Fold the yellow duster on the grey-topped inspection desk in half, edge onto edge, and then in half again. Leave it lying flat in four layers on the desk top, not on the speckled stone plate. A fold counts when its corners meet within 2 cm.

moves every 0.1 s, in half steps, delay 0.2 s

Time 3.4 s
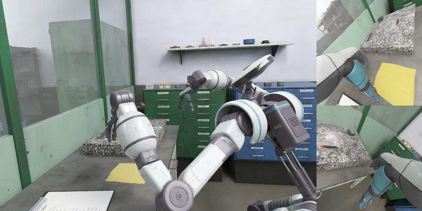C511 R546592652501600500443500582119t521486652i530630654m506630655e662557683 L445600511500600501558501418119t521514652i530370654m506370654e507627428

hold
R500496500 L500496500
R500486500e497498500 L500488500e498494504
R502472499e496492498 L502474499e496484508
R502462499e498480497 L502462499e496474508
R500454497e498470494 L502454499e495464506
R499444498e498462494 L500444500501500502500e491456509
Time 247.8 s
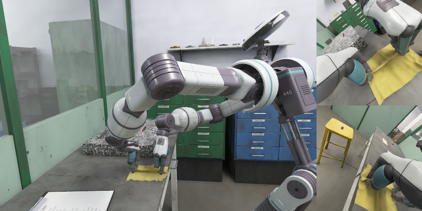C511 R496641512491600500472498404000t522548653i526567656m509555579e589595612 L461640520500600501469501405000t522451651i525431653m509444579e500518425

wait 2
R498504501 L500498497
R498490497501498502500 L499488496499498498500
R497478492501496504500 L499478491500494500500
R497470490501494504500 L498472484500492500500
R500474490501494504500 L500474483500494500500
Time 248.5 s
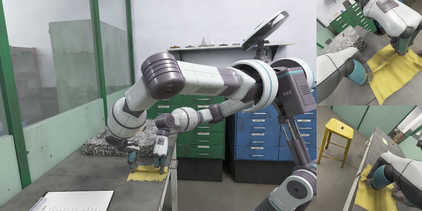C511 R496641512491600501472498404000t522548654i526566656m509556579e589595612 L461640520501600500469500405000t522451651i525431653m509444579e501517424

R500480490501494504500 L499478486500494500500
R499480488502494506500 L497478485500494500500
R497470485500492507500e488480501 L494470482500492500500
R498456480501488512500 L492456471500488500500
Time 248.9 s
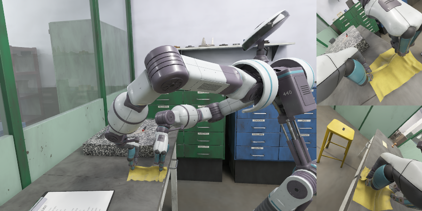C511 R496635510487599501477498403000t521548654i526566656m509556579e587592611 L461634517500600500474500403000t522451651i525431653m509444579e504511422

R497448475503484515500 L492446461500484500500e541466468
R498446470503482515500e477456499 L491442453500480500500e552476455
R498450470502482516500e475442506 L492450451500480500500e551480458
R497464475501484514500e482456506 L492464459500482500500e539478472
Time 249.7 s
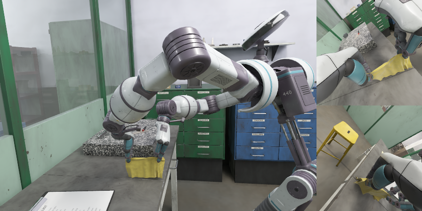C511 R494619501470595500495498400000t521548654i526566656m509556579e580579611 L458618503500600500494501400000t522451651i525431653m509444579e518501412

hold
hold
hold
R501500502
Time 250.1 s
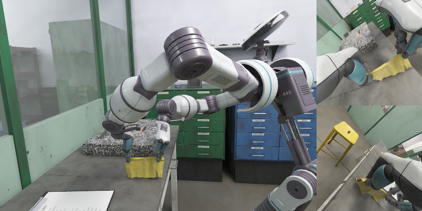C511 R493618501469595499496498400000t521548654i526566656m509556579e580579611 L457617503501600500495500400000t522451651i525431653m509444579e519501411

hold
hold
hold
hold
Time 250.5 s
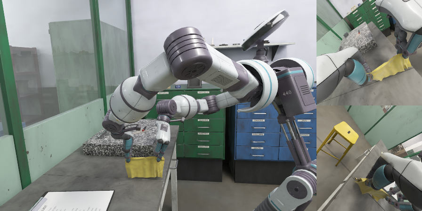C511 R494618501469595499496498400000t521548654i526566656m509556579e580579611 L457617503501600500494500400000t522451651i525431653m509444579e519501411

hold
hold
hold
hold
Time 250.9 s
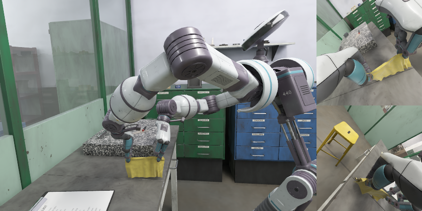C511 R494618501469595499496498400000t521548654i526566656m509556579e580579611 L457617503501600500494500400000t522451651i525431653m509444579e519501411

hold
R501502512499498498500 L501502512498498501500
R500506527497498495500 L501506526496498501500
R501512549493498493500e519504530 L502512548493500500500
R501516563491498491500e521488546 L503516562491502501500
R501516573490498490500e525492549 L504518574490500500500
R500516576489498488500e531512539 L503518576490500500500
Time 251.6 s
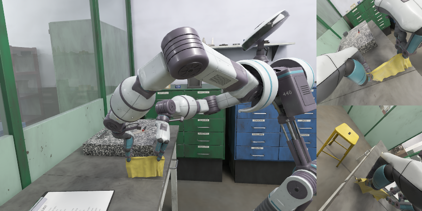C511 R494620507472596496497495400000t521548654i526566656m509556579e584579617 L458619509500600497495497400000t522451651i525431653m509444579e513501416

R500518576487498489500e533516535 L503520576491500501500
R502522575487496489500e528498539 L505522575490500503500
R500528572490498490500e524498534 L505528573490500503500
R500534569490498490500e525516524 L503534569491500501500
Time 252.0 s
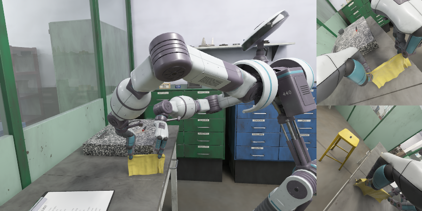C511 R494623520478597489498488401000t521548654i526566656m509556579e588581623 L458622522500600490495490401000t522451651i525431653m509444579e505504423

R500544562493498490500e524528512 L503544562494500499500
R501548556496500491500e520526508 L502548555497500500500
R500548544498500494500e517522503 L503550545
R501546536501500494500e513518501 L503546535
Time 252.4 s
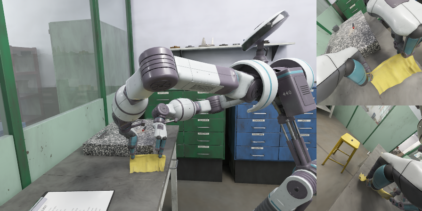C511 R495631536486597481499481402000t521547654i526566656m509556579e595584629 L459630537500599483495483402000t522451651i525431653m509444579e495519432

R500532524e506512498 L501532526
R502520513500500497500e502508499 L502520516
R500508507e500502500
hold
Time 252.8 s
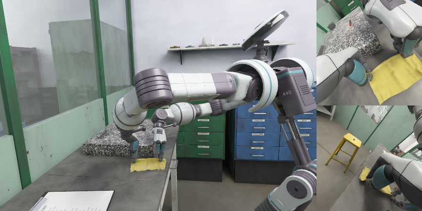C511 R495639542489598481498481402000t521547654i526566656m509556579e596588629 L459638544500599483495483402000t522451651i525431653m509444579e492530434

hold
hold
L500502500
hold
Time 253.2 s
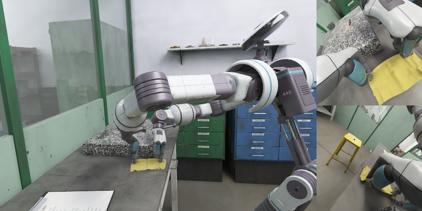C511 R495640543489598481498481402000t521547654i526566656m509556579e596588629 L460639544500599483495483402000t522451651i525431653m509444579e492530434

R499500498
hold
hold
hold
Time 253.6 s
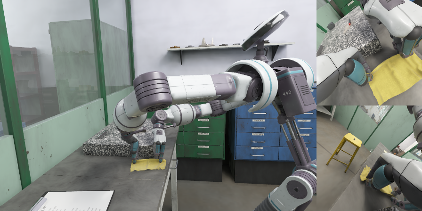C511 R495640543489598481498481402000t521547654i526566656m509556579e596588629 L460639544500599483495483402000t522451651i525431653m509444579e492531434

R502492499503500500500 L501490502503500500500
R502482499507502500500 L501480502506502501500
R501468502509504499500 L501468504507502500500
R502460503509504499500 L503460508509504499500
R505450506510506500500e494454522 L504450512512504499500
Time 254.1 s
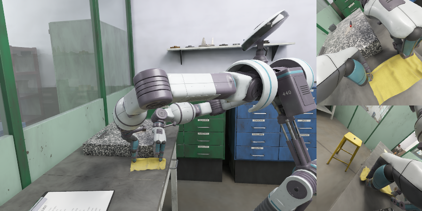C511 R495636543489598485496484401000t521547654i526566656m509556579e595584630 L460636545499599486494486401000t522451651i525431653m509444579e493527433

R506446508512508499500e495446523 L506446518512506499500
R508444511512508499500e496444525 L508446521512508499500
R508446514512510499500 L510448527512508499500
R507454517512512499500 L511454529510510497500
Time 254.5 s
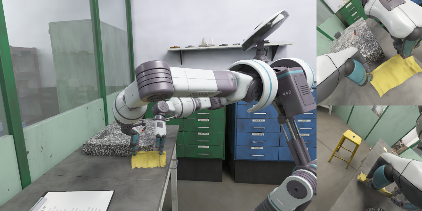C511 R496626545489599493492492401000t521547654i526566656m509556579e594574634 L461625549499600494490494401000t522451651i525431653m509444579e494521432

R508458519507512500500 L511458532508510497500
R507468517504510499500 L509468530503510498500
R507476517502508499500 L508478529502508499500
R505488511500506500500 L507488520500508500500
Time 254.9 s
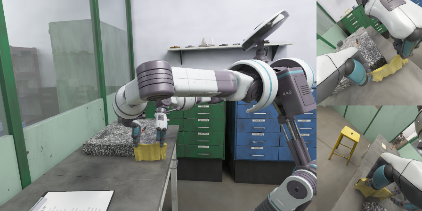C511 R498618548489599499484498401000t521547654i526566656m509556579e595568638 L463617554500600500484500401000t522451651i525431653m509444579e495522432

R503496508 L505496511
R500502493500502500500 L499502496
R496506478 L495506479
R493514456501500502500 L491512457
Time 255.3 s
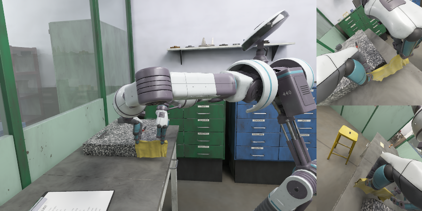C511 R499615550489599500481498402000t521547654i526566656m509556579e597566641 L464615557500600499480500402000t522451651i525431653m509444579e493526433

R491518443e476504473 L489516444
R488520432501500504500e471504467 L487518433
R485518432e472504464 L484518430
R487522431501500504500 L484520430
